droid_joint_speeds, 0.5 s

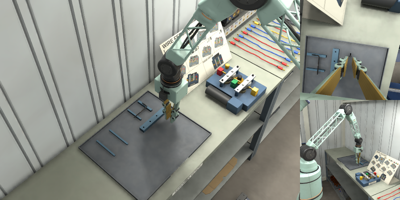R joints -14 47 108 -1 26 104, 753 172 842, 0 -1 -100, -100 -2 0, 19. Torso joints 146. Base. Camera 122 929 2099, 46 -46 -76, -73 -69 -3

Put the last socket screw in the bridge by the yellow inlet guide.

[0.00, 0.01, 0.01, 0.00, -0.03, 0.01, 0.89, 0.000, 0.000, 0.000, 0.000]
